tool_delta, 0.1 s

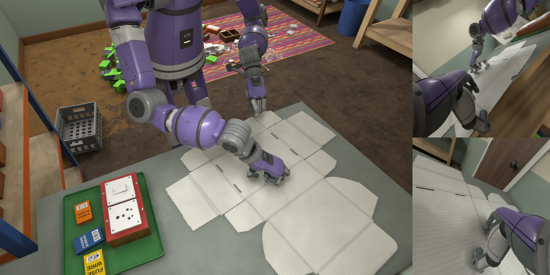R 165 678 443, 0 100 0, 99 0 -15, 28, tips 16 17 107, 16 77 107, 6 44 74, -10 40 66. L 154 652 701, 4 94 -34, -11 34 93, 29, tips 16 -17 107, 16 -77 108, 6 -44 74, -10 -41 66. Base. Camera 677, -2 74 67, 100 3 0

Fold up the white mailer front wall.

R500499513500501500501t500500501i500501501m500499500r500500500 L503499506501500499500t501500500i500500500m500500501r500500500 B500500500
